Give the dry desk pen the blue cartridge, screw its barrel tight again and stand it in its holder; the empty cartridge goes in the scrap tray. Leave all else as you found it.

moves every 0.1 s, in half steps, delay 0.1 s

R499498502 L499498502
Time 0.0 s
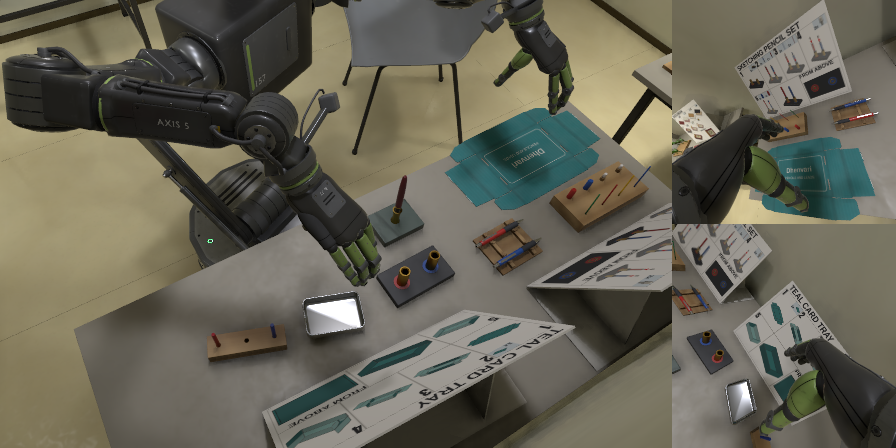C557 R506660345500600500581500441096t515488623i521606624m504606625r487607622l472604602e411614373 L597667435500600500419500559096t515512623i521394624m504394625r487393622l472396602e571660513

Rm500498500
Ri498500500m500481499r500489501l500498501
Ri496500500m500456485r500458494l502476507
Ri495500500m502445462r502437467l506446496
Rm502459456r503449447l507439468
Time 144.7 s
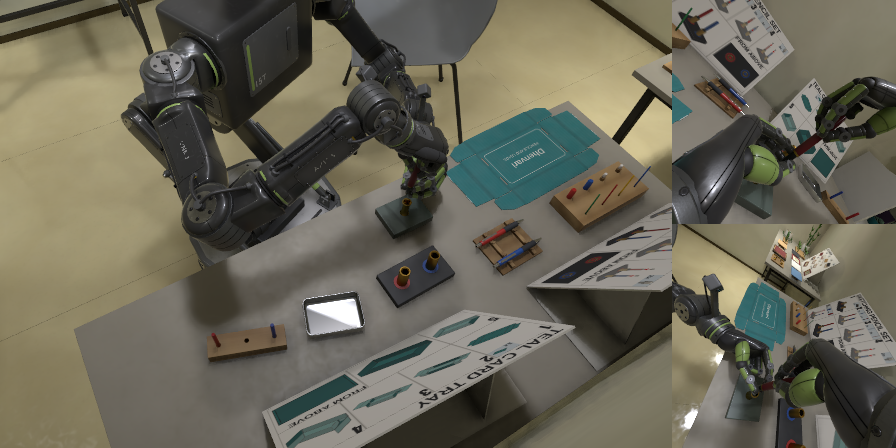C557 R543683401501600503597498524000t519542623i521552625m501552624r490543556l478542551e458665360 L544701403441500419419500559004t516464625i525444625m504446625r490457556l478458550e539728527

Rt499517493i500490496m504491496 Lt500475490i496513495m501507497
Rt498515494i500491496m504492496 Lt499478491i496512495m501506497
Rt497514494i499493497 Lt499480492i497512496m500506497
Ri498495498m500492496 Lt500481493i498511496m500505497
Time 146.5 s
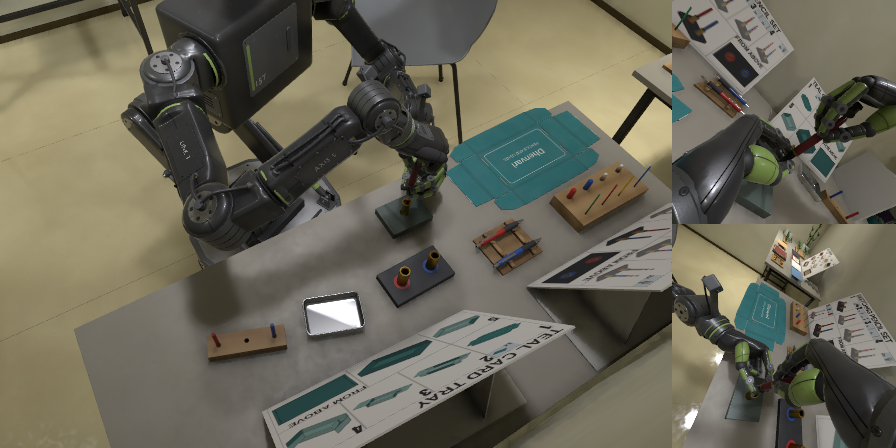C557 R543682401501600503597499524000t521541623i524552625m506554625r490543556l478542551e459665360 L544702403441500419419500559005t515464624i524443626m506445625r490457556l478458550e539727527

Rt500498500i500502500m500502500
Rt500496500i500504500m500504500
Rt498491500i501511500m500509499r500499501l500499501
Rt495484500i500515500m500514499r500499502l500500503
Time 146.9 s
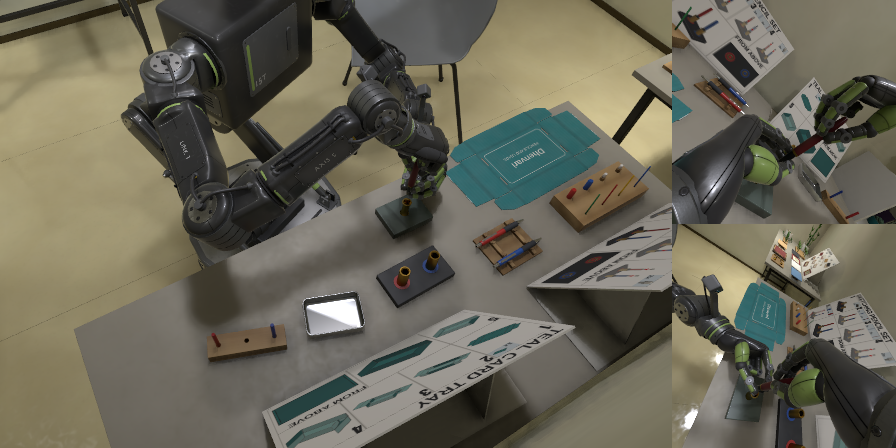C557 R543682401501600503597499524002t521539624i524554625m506556626r490543556l478542551e459665360 L544702403441500419419500559005t515463624i524443626m506444625r490457556l478458550e539727527

Rt493483500i500511500m500510500r500498506l500499504
Rt493486500r500499504l501498506
Rt494492500r500497504
Rr500498503l500499502
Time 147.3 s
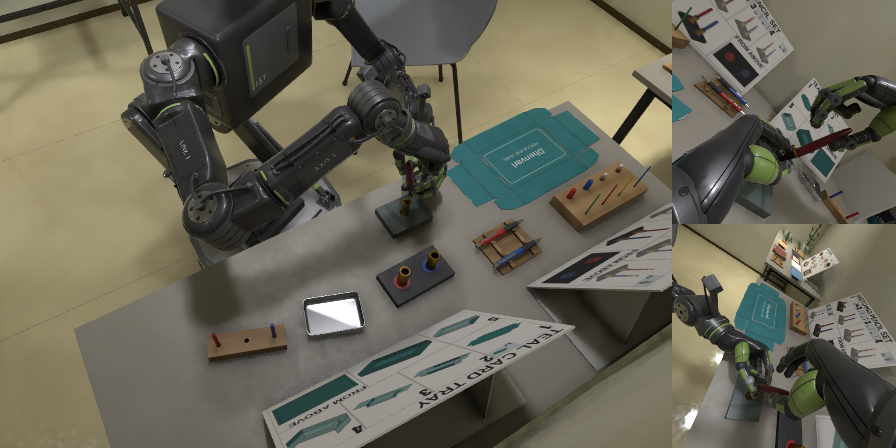C557 R543682401501600503597499524033t516520624i524568625m506568625r490541561l478541555e459665360 L544702403441500419419500559003t514462624i524444626m506445625r490457556l478458550e539727527

Rt498500500r500499503l500500502
Rt502505500r500500502 Lt503489497i499507498m500505498
Rt503508500r500500502 Lt503496499i500502500
Rr500501502 Lt503500500i500500501m500502499
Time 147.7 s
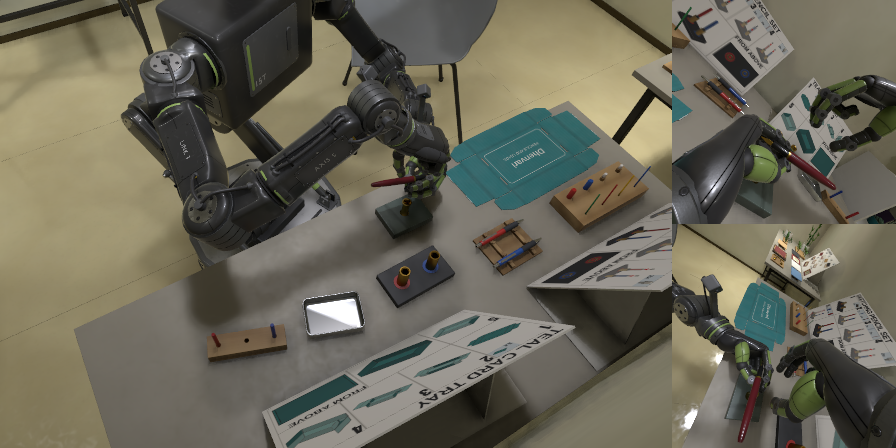C557 R543682401501600503597499524035t512518624i524568625m506569625r490539564l478540559e459665360 L543702403441500419419500559000t513456622i523449624m506446624r490457556l478458550e539727527

Rl501499501 Lt502498500i500501500m500503499r500500501l500500501
Lt502497499i500502499
Lt502495499i499503499m500503499r499500500
Lt502493498i499504499m500504499
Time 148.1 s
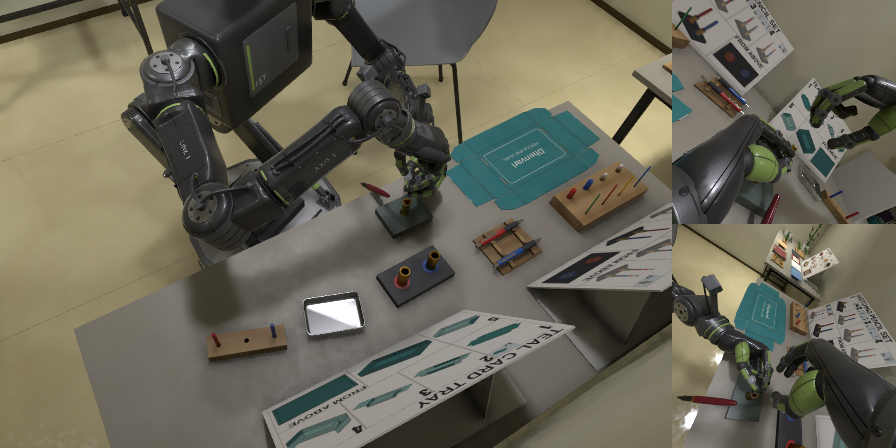C557 R543682401501600503597499524029t515525624i524568625m506569625r490540566l479539560e459665360 L543702403441500419419500559000t514457623i523449625m506447624r490457556l478458551e539727527

Lt502492497m500505498
Lt502490496i499506498m499506497
Lt502490496m499506497l500500499
hold
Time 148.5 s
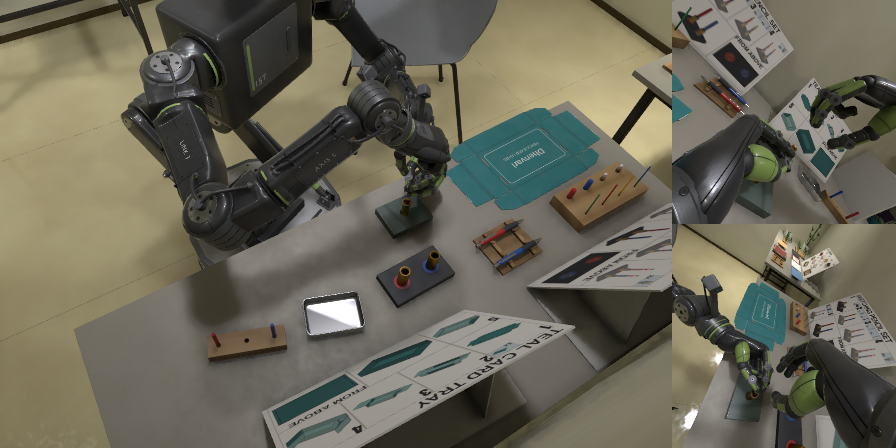C557 R543682401501600503597499524028t515525624i524568625m506569625r490540566l479539560e459665360 L544702403441500419419500559000t514456623i523449625m506448625r489457556l478458551e539727527

hold
hold
Ll501500500
hold
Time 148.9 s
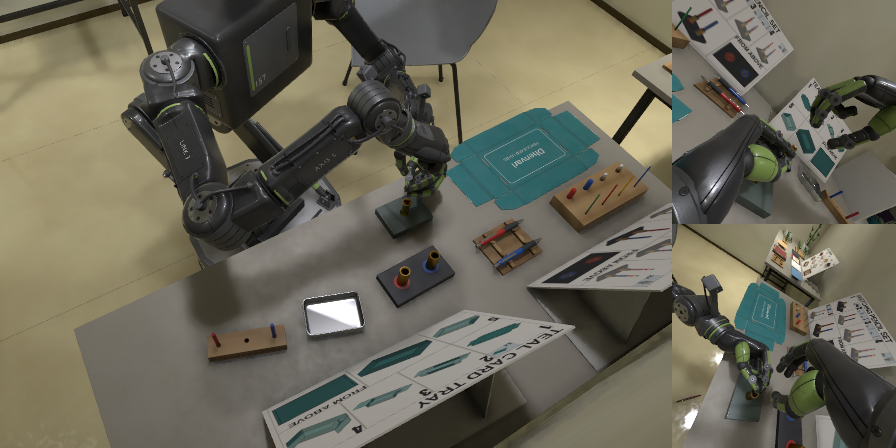C557 R543682401501600503597499524028t515525624i524568625m506569625r490540566l479539560e459665360 L543702403441500419419500559000t514456623i524450625m506448624r489457556l478458551e539727527

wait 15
L499498502
R498494501502500499500 L501494510t502495498i499501499m500501499r500500501l500501501
R496492501506502498500 L505488517502500499500t501512502i502486502m501486502r500500503
R494490502506502498500 L509482527t501528502i501471501m501477501r501502507l501503505
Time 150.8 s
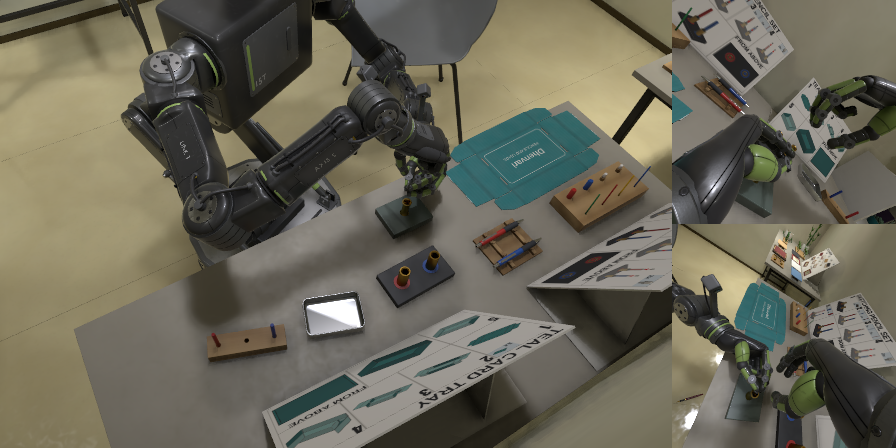C557 R543682401501600503597498524028t515525624i524568625m506569625r490540566l479539560e459665360 L544701404441500419419500559000t514456623i523450625m506448624r489457556l478458551e539727528

R494488500506502498500 L513478534503500497500t501530502i502469500m500475500r501502508l501502508
R494486500506504498500 L514476546t500524500i499479499m500479500
R493486498508504498500 L517474555503500497500m500488500r500501503
R493484498508504500500 L517482570507500496500r500500502
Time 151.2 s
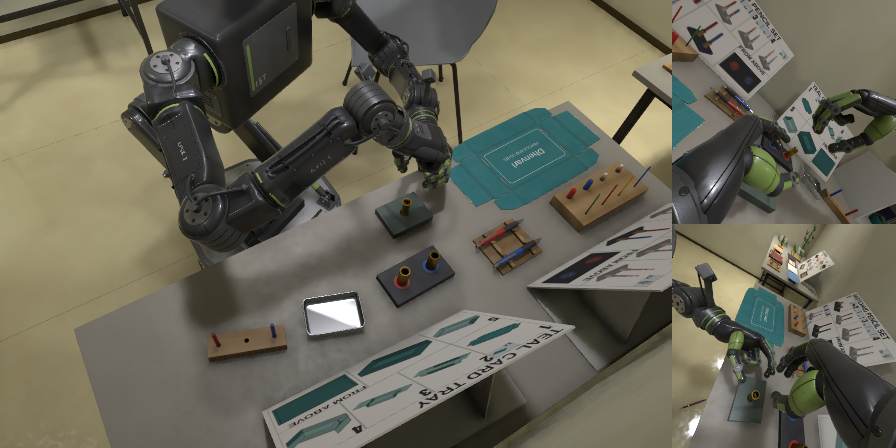C557 R542680401502600508598496521028t515525624i524568625m506569625r490540566l479539560e457666360 L547697412441502419419500559050t515485625i525418626m506421625r490459564l479461558e542724535

R495484497510504499500 L516490583509500494500
R493484498510504497500 L513504586509500494500t500501500
R493484498510504497500 L512514582507500494500
R493484498510504497500 L509520578506500492500e505416594
